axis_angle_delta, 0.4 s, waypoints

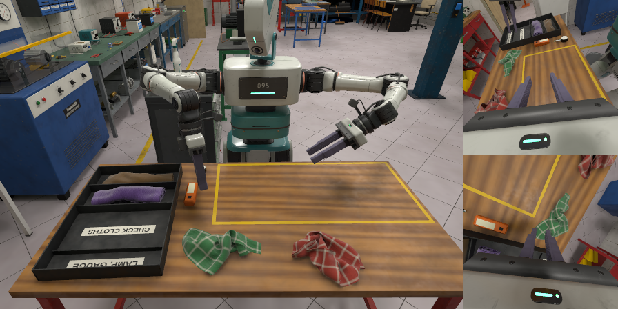R 603 -219 992, 21 12 -97, 93 27 24, 23. L 468 150 1006, 5 -82 -57, -100 -1 -9, 50. Base. Camera 1299 -106 1535, -85 -2 -53, -1 100 -2

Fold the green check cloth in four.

right position: 2.2 -2.9 -7.0; rotation: -0.53 0.76 0.38 10.2; gripper: 2.6
left position: 0.0 0.0 0.0; rotation: -0.76 0.42 -0.49 0.1
base: 0.0 0.0 0.0
